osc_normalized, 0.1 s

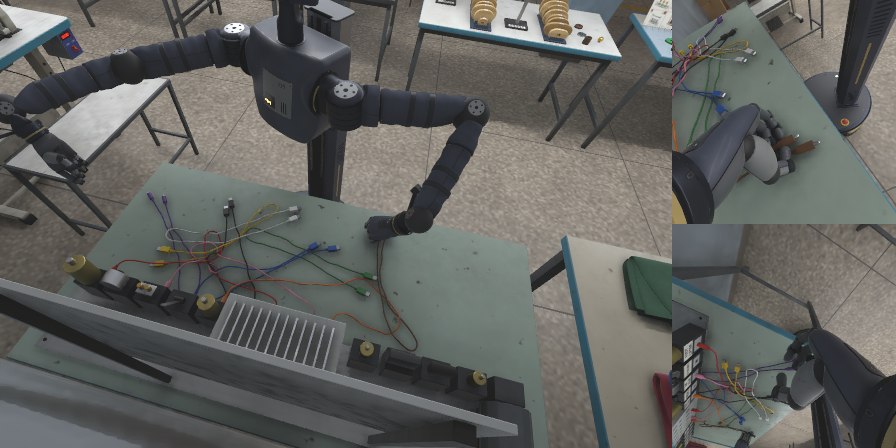R 656 -243 154, -24 91 -34, 9 -33 -94, 10, tips 18 29 107, 18 65 108, 6 43 74, -10 41 66, -22 40 59. L 125 452 -2, -29 0 -96, -42 90 12, 5, tips 17 -32 106, 18 -61 108, 7 -43 74, -10 -41 66, -21 -39 60. Base. Camera 683 678 862, -46 -34 -82, -65 76 5

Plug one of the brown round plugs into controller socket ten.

[0.000, 0.000, 0.000, 0.000, 0.000, 0.000, 0.78, 0.000, 0.000, 0.000, 0.000, 0.000, 0.000, 0.000, 0.000, 0.000, 0.000, 0.000, 0.000, 0.000, 0.000, 0.000, 0.000, 0.000, 0.000, 0.000, 0.000, 0.000, 0.98, 0.000, 0.000, 0.000, -0.005, 0.010, -0.002, 0.000, 0.000, 0.000, 0.000, 0.000, 0.000, 0.000, 0.000, 0.000, 0.000, 0.000, 0.000]
